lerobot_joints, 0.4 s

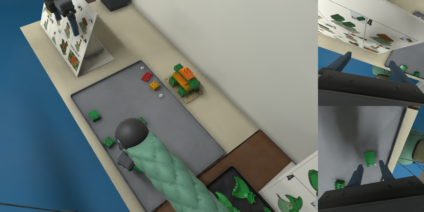R joints 69 41 -89 129 -111 90 -17, 535 -71 834, 0 0 -100, -97 -26 0, 46. L joints 67 73 -64 114 85 -97 39, 671 466 996, 0 0 -100, 0 -100 0, 110. Torso joints 665. Camera 383 -284 1594, 41 35 -84, 71 -70 5
{"right_j1.pos": 68.6, "right_j2.pos": 41.2, "right_j3.pos": -88.8, "right_j4.pos": 129.2, "right_j5.pos": -111.3, "right_j6.pos": 90.1, "right_j7.pos": -17.2, "right_grip.pos": 42, "left_j1.pos": 67.1, "left_j2.pos": 72.6, "left_j3.pos": -63.5, "left_j4.pos": 113.8, "left_j5.pos": 85.5, "left_j6.pos": -96.6, "left_j7.pos": 39.3, "left_grip.pos": 100, "t1.pos": 664.9}

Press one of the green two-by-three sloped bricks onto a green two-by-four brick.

{"right_j1.pos": 68.3, "right_j2.pos": 41.0, "right_j3.pos": -89.0, "right_j4.pos": 128.9, "right_j5.pos": -111.6, "right_j6.pos": 89.9, "right_j7.pos": -17.3, "right_grip.pos": 42, "left_j1.pos": 67.1, "left_j2.pos": 72.6, "left_j3.pos": -63.5, "left_j4.pos": 113.8, "left_j5.pos": 85.5, "left_j6.pos": -96.6, "left_j7.pos": 39.3, "left_grip.pos": 100, "t1.pos": 664.9}
